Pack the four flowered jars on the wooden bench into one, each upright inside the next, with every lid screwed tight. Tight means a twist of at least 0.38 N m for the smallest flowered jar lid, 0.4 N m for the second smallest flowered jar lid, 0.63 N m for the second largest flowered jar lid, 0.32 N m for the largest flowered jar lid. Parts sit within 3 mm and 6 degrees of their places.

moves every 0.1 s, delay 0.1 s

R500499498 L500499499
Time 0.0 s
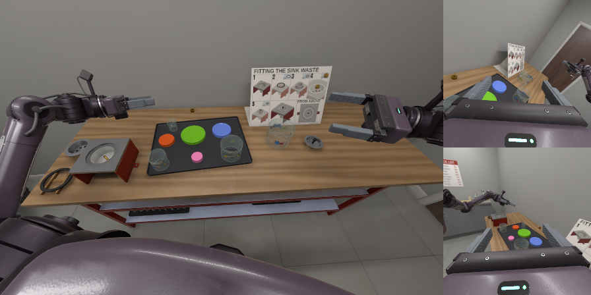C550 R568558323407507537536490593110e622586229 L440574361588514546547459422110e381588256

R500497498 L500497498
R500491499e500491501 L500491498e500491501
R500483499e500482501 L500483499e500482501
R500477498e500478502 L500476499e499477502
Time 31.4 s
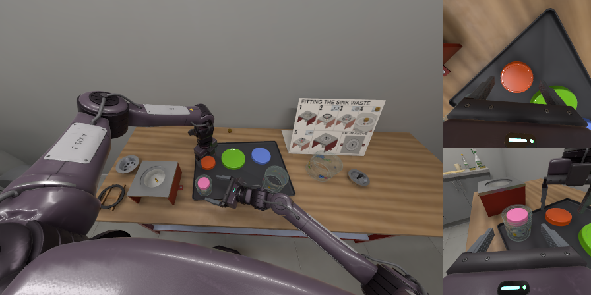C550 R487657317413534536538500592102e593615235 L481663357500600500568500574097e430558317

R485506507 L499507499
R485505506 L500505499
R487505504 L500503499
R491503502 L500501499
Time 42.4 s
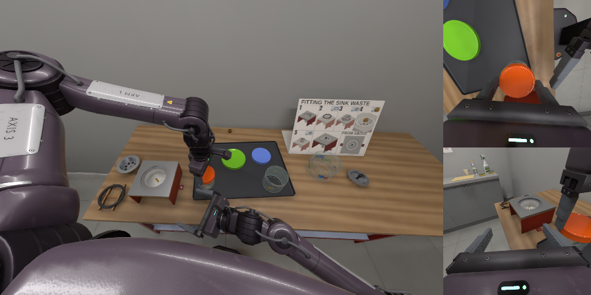C550 R471630288414535536539500592110e595616223 L487630320500600500469500405078e420534311

L548485493500493500500e546483509
L550489491501493499500e548485506
L549492490500493500500
L549493491500492500500
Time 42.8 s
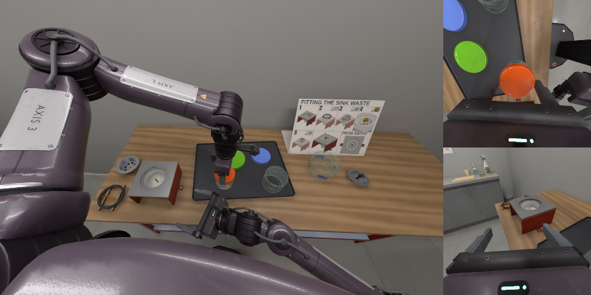C550 R470630287413535536538500592110e594616222 L505625317499600500479500402078e434528314

L550494492500492499500
R500499499 L549496492500493499500
L545499493501494500500
L541500493501495500500
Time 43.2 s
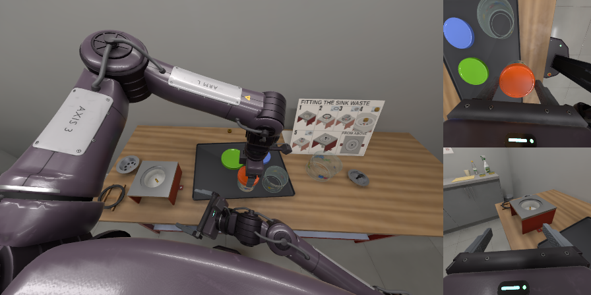C550 R470630287413535536538500592110e595616222 L527623314499600499490499400078e455529314

L530504494500497499500
L517507496500498499500
L506506499
hold
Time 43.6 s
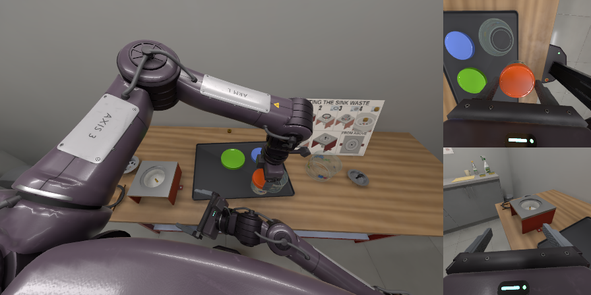C550 R470630287413534536538500592110e594616222 L539626312499600500495500400078e468532312

hold
R499500499 L499499499
hold
hold
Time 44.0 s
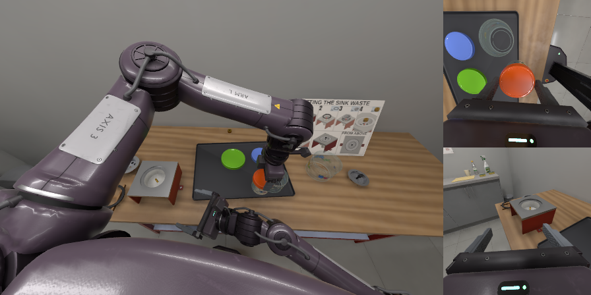C550 R470630287413534536538500592110e595616222 L539626312500600500495500400078e469533312

L498499499
R498501499
hold
R498500498
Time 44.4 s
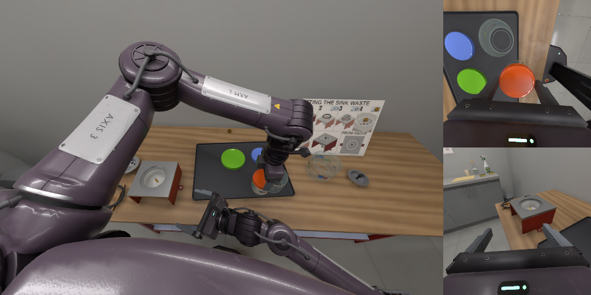C550 R470631287413535536538500592110e594616222 L539626312499600500495500400078e469533312

hold
hold
B501498501
B504490507
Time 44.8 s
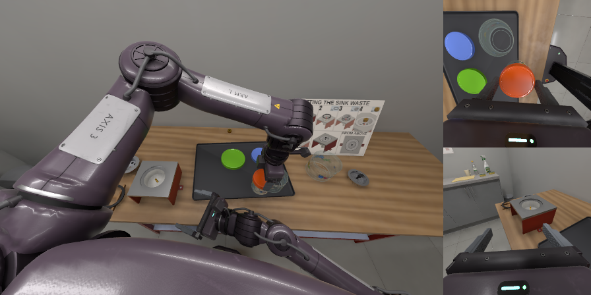C550 R470631287413535536538500592110e595616222 L539626312500600500495500400078e469533312

B508477515
B513465523
L505501499 B517456528
B519451532
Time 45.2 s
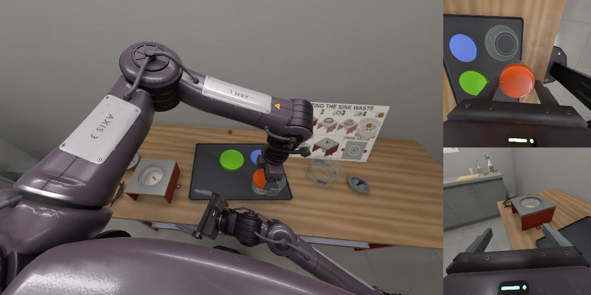C550 R471631288413535536539500592110e596616222 L540626312500600500495500400078e471533312

B519450533
B518453531
B516459527
B512469521
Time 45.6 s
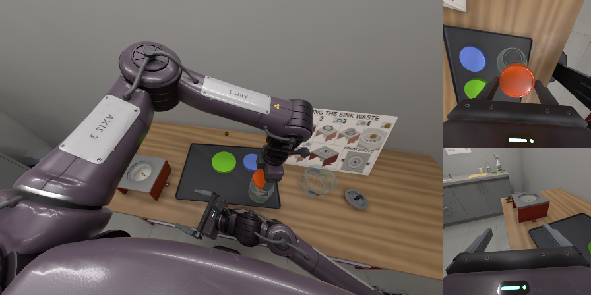C550 R470631287413534536538500592110e591616221 L538626312499600500495500400078e467533312

B508481514
R496500499 B503493505
hold
hold
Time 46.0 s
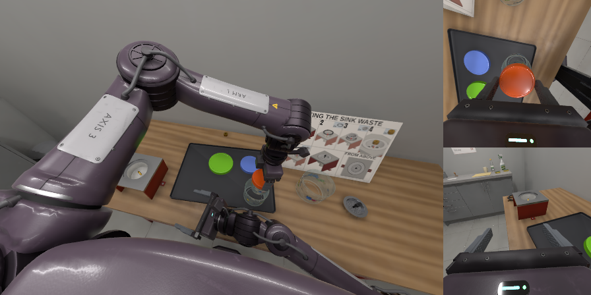C551 R469631287413534536538500592110e592617222 L538626312499600500495500400078e467532312

hold
hold
hold
hold
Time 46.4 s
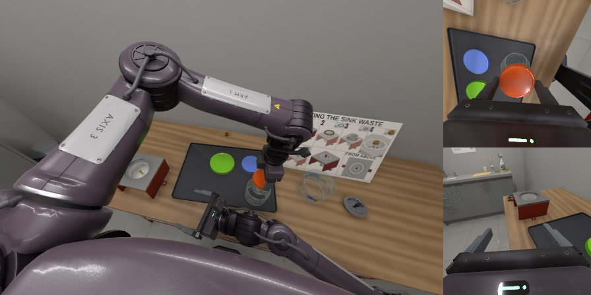C550 R470631287413534536538500592110e594616222 L539626312499600500495500400078e469533312

hold
hold
hold
hold
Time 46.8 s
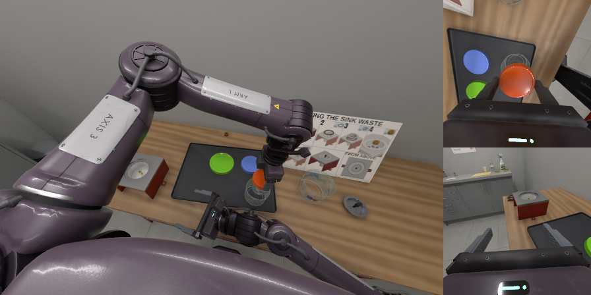C550 R470631287413535536538500592110e594616222 L539626312499600500495500400078e469533312

L499503500
L499509501
L498515502
L498519502
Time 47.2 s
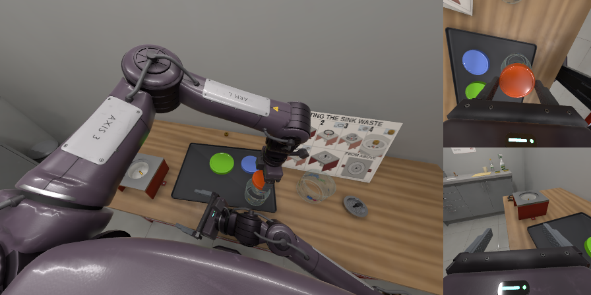C550 R470631287413534536538500592110e594616222 L539629313499600500495500400078e469534312

L499523500
L499525499
L499525499
L499522499
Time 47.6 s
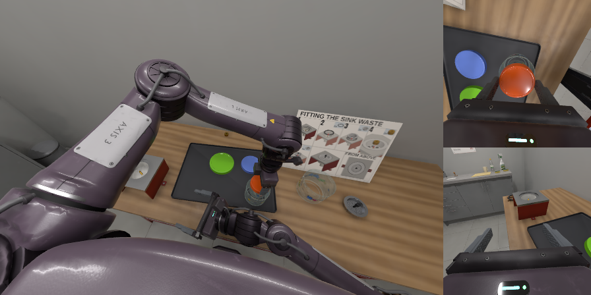C550 R470631287413535536538500592110e594616222 L539640313499600500495500400078e471540313

L499517499
L498512499
L498505499
hold
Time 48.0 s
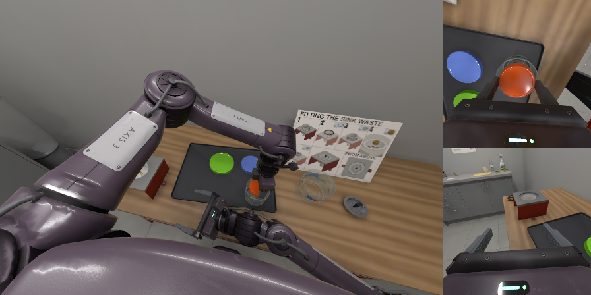C550 R470631287413534536538500592110e594616222 L538647313499600500495500400078e472545313

hold
L499500500
L499501500
L499502499
L499502499
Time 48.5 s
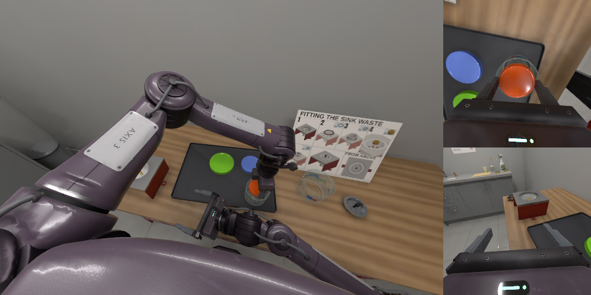C550 R470631287413534536538500592110e594616222 L538648313499600500495500400078e473545313

L499501499
L499501499500500500514
L499500499500500500508
hold
